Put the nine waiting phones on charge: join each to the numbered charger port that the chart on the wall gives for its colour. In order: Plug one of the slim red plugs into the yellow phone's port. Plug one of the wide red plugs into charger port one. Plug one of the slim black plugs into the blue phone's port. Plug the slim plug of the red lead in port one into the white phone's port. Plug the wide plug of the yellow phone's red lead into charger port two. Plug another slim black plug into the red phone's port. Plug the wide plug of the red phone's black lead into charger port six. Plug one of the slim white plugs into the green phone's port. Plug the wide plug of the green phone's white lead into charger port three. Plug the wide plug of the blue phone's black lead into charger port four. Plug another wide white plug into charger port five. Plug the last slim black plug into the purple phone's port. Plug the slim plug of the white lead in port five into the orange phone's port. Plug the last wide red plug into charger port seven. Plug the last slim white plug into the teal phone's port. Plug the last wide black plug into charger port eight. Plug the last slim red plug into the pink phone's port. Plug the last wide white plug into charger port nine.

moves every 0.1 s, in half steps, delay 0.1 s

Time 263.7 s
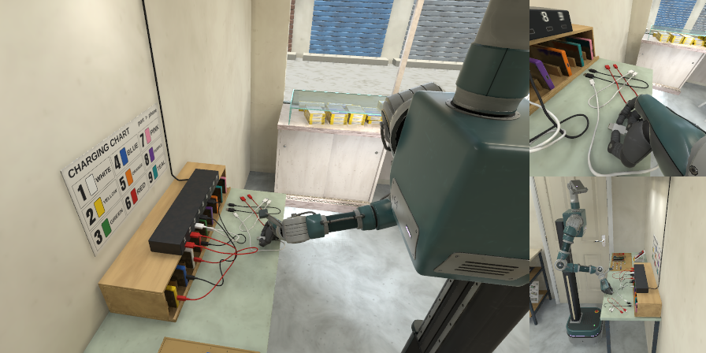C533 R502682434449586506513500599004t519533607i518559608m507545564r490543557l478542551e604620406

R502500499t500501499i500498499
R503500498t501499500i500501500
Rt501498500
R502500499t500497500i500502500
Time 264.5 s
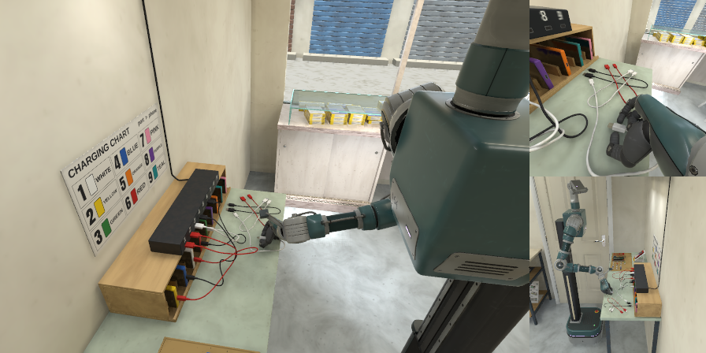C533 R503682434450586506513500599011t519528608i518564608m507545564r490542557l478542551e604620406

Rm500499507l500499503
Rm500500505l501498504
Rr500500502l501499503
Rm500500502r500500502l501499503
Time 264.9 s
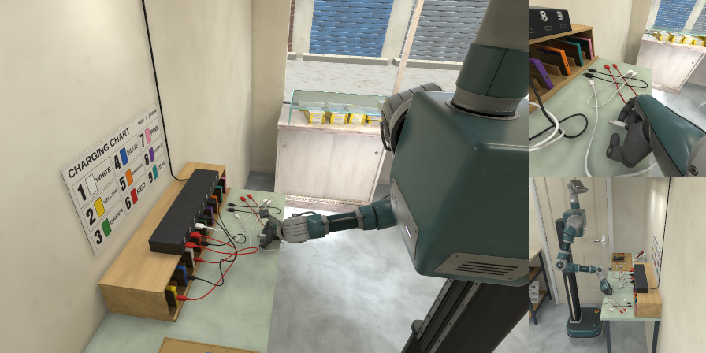C533 R503682434449586506513500599013t518527607i518567608m507544572r490540564l478539555e604620406

Rr500500502
Rr499500502l500500502
hold
Rm499500501
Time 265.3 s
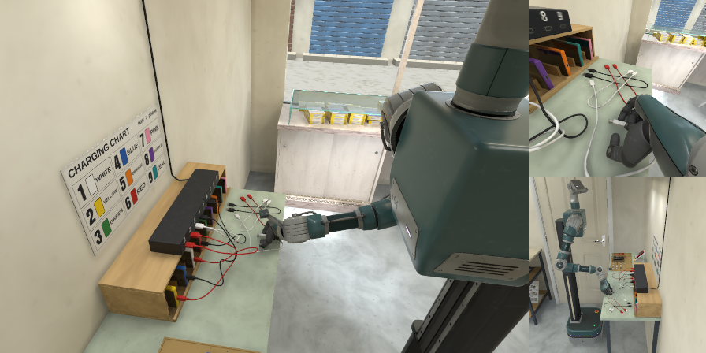C533 R503682434449586506513500599013t518527607i518567608m507543574r490540566l479538559e604620406

hold
hold
hold
Rr501500500
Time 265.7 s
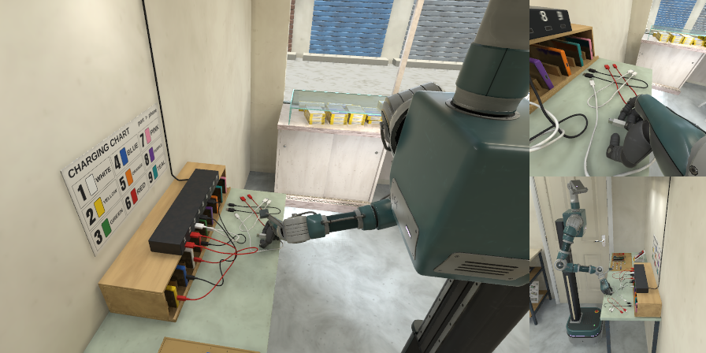C533 R503682434449586506513500599013t518527607i518567608m506543575r490540567l479539560e604620406

Rm501500500
hold
Rr500500499
hold
Rt500503500i500497500
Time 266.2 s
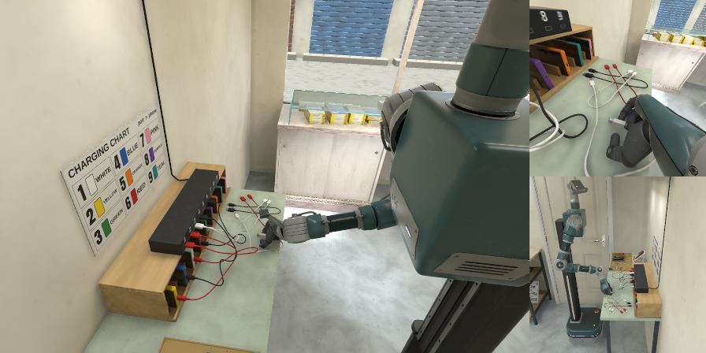C533 R503682434449586506513500599013t518527607i518567608m507543575r490540566l479539560e604620406

R502498506500498500500t499502499i500498499m500500499
R504498512500496500500t500505499i501495498m500500498r500500499l500501499
R504498512t500507497i501493496m500500497r500500497l501500497
Rt501509497i502492497m500500497l501500497
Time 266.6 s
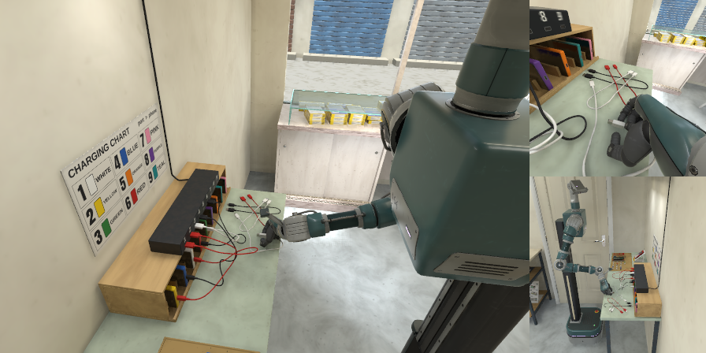C533 R503682436449586505511500599009t517530606i518564607m507543574r490540566l479539559e605619407

Rt500499501i500501502m500500502r500500502l500500501
Rt500497502i500501502m500500502r500500502
Rt500499501i500499501m500500498r500501498l500501499
Rt500498501i499502501m500500501r500500501l500500501
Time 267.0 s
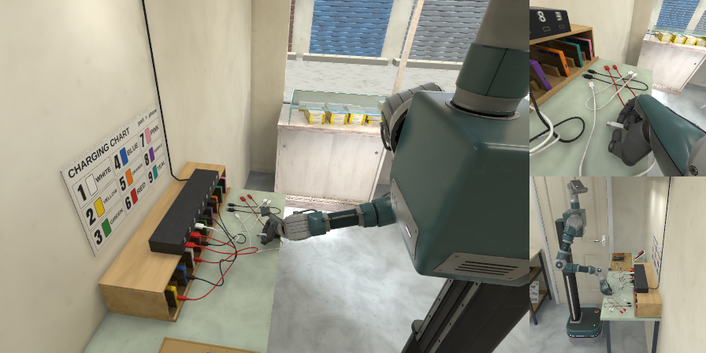C533 R504682436449586505511500599004t518533606i519560607m507543574r490540565l479539559e605619407

Ri499503501
hold
hold
hold
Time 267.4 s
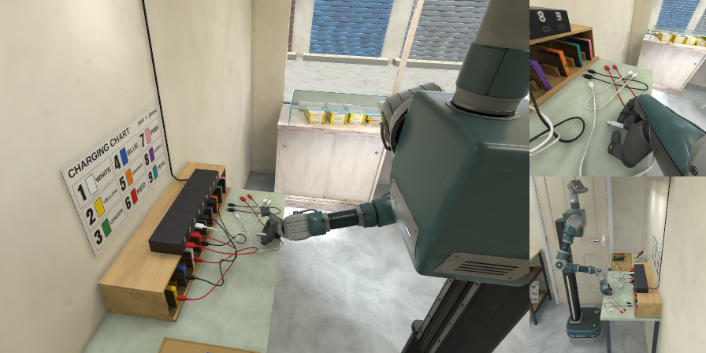C533 R504682436449586505511500599006t518532606i518562608m507543574r491540566l479539559e605619407

hold
hold
Rt499503500i500497500
Rt500505500i501495500
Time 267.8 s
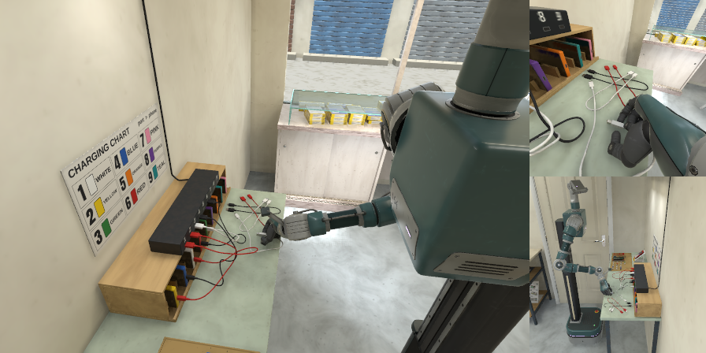C533 R504682436449586505511500599006t518531606i518562608m507543574r490540566l479539560e605619407

Ri501495500
Ri500495500
Ri500495500
Rt500498499i500498499
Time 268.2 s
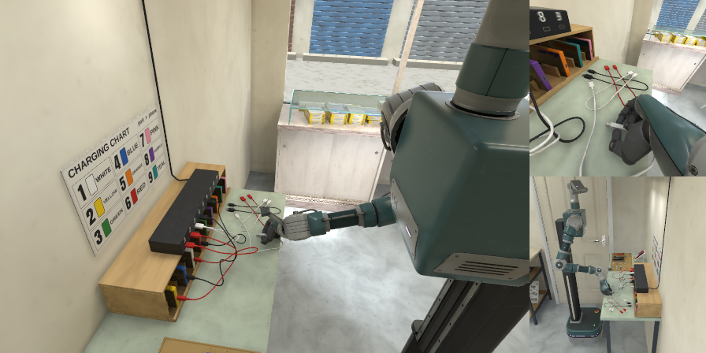C533 R504682436449586505511500599000t518536607i519557608m507543574r490540566l479539560e605619407

Rt500503498i501495497m500500498r500500498l500500499
Rt501507496i502492495m500500497r500500497l501500497
Rt501508496m500500497
Ri501492496m500500497r500500497l501501497
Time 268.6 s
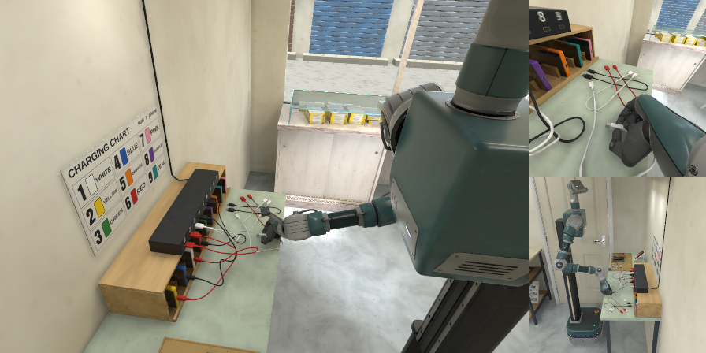C533 R504682436449586505511500599000t518536606i519555608m507543573r491540565l479539558e605619407

Rm500500497r500500497
Rm500500497l500500498
Rm500500497r500500497l500500498
hold
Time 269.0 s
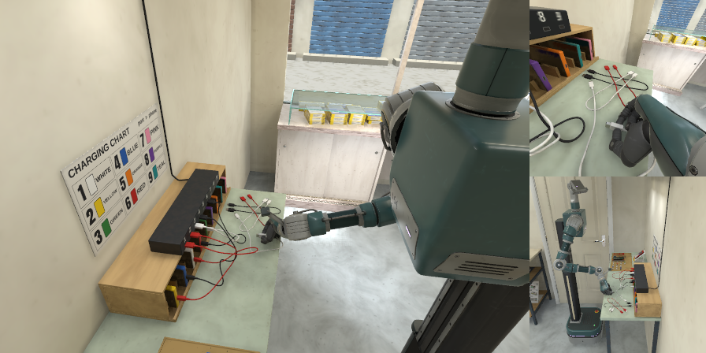C533 R504682436449586505511500599000t518536606i519555608m507543568r491540561l479540555e605619407

R500498497t501509496i502491495m500500497r499500497l500501498
R500492497t501512493i503488492m500500497r499501498l500501498
R500484497t501513493i503487492
R500480497t501514493m500501498r500501499l500501499
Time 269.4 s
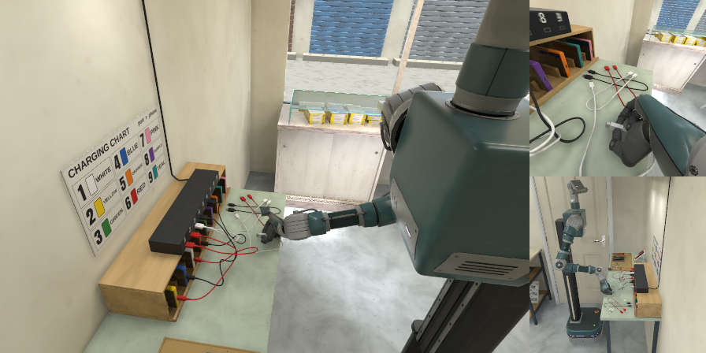C533 R504681436449586505511500599000t518536606i519554608m507543565r490540558l479541552e605619407

R502478499i503487491r500501499l500501499
R500474497e506494513
R500474497
R500482497i503486491m500501499r500501499
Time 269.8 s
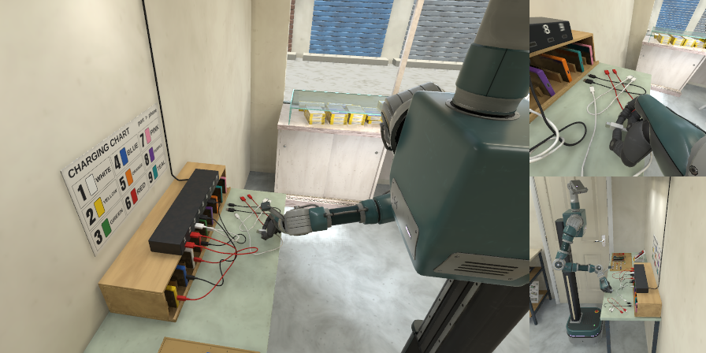C533 R504676436449586505511500599000t518537606i519555608m507544563r490541557l478542551e606618408

hold
hold
hold
R495480497497498500500
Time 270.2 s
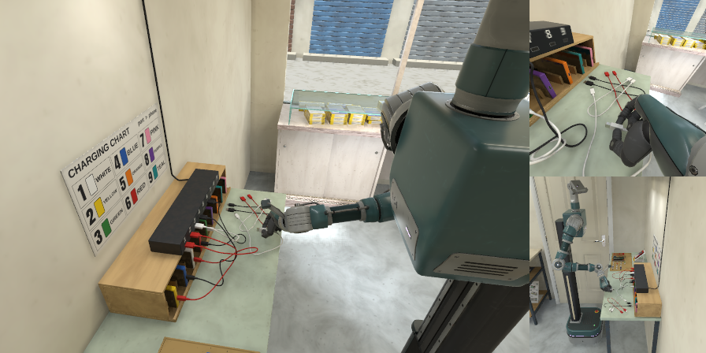C533 R504675436449586505511500599000t518536606i519555609m507545562r490542556l478542551e607618409

R492462496493500501500
R488458497480502501500
R486466498468502502500e495486535
R480468498458500502500
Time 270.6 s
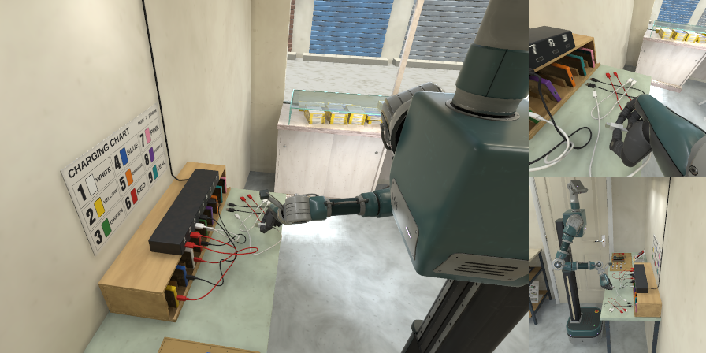C533 R502669436449586497511510599000t518536606i519555609m507545562r490542556l478542551e607617411

R479470496454500503500
R476472496451502503500
R476474496448502503500
R475476497447502504500e475486540
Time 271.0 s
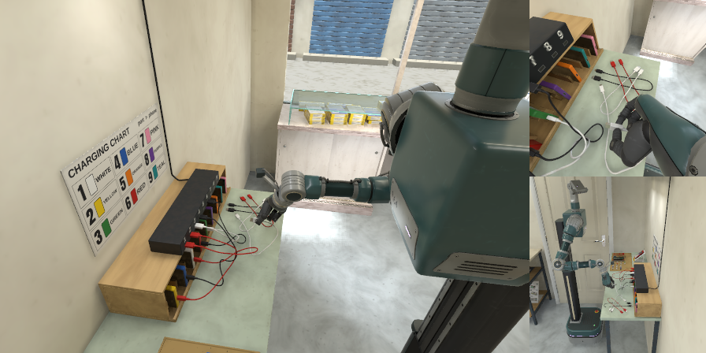C533 R497663434447580471512541590000t518536606i519555609m507545562r490542556l478542551e604615419

R473478495446502502500
R469476494444502503500
R468476492441502503500
R465478492441502503500
